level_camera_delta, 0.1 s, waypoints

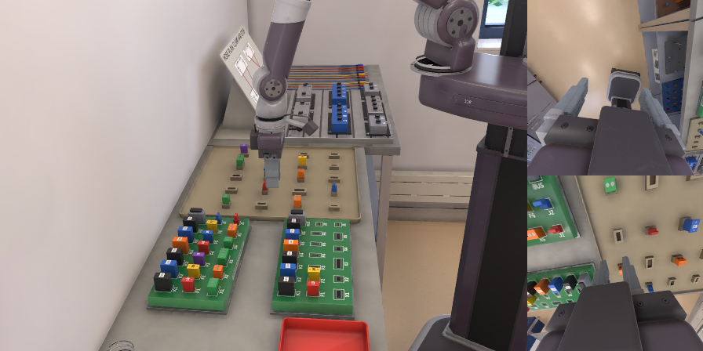R -1 554 1044, 0 100 -1, 12 1 99, 27. L 418 450 539, 0 100 0, -81 0 59, 94. Base. Camera 644, -2 46 89, 100 4 0

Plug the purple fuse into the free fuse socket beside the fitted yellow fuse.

R474500604501500500500 L500500499500500500500 B501500500
